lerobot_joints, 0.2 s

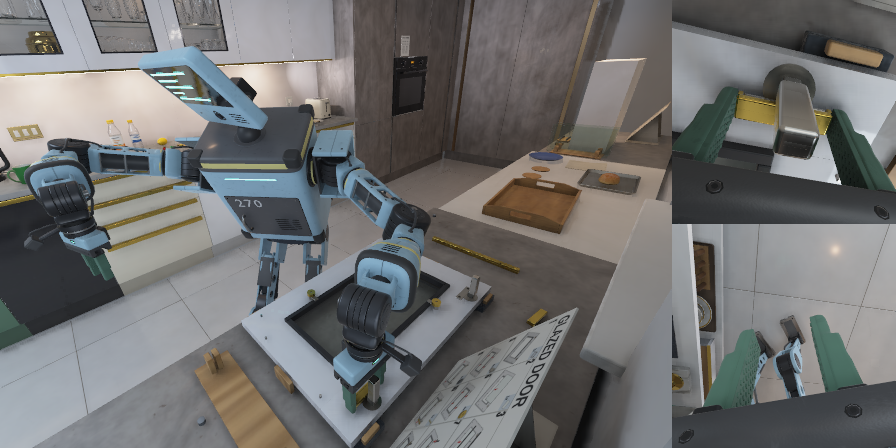R joints 146 57 -116 111 -77 83 -115, 473 -301 163, 0 0 -100, -26 -97 0, 40. L joints 100 44 -66 66 -106 94 -108, 615 397 54, 0 0 -100, 81 -59 0, 69. Torso joints 388. Base. Camera 972 437 610, -86 -19 -47, -19 98 -5
{"right_j1.pos": 146.4, "right_j2.pos": 56.8, "right_j3.pos": -116.2, "right_j4.pos": 111.1, "right_j5.pos": -76.8, "right_j6.pos": 82.7, "right_j7.pos": -115.1, "right_grip.pos": 37, "left_j1.pos": 99.6, "left_j2.pos": 44.5, "left_j3.pos": -66.0, "left_j4.pos": 66.1, "left_j5.pos": -106.4, "left_j6.pos": 94.1, "left_j7.pos": -107.8, "left_grip.pos": 63, "t1.pos": 388.0, "forward.pos": 0.0, "left.pos": 0.0, "turn_left.pos": 0.0}

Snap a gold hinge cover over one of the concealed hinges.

{"right_j1.pos": 146.4, "right_j2.pos": 56.7, "right_j3.pos": -116.2, "right_j4.pos": 111.0, "right_j5.pos": -76.8, "right_j6.pos": 82.7, "right_j7.pos": -115.1, "right_grip.pos": 37, "left_j1.pos": 99.3, "left_j2.pos": 44.4, "left_j3.pos": -66.1, "left_j4.pos": 65.8, "left_j5.pos": -106.5, "left_j6.pos": 93.5, "left_j7.pos": -108.0, "left_grip.pos": 56, "t1.pos": 388.0, "forward.pos": 0.0, "left.pos": 0.0, "turn_left.pos": 0.0}
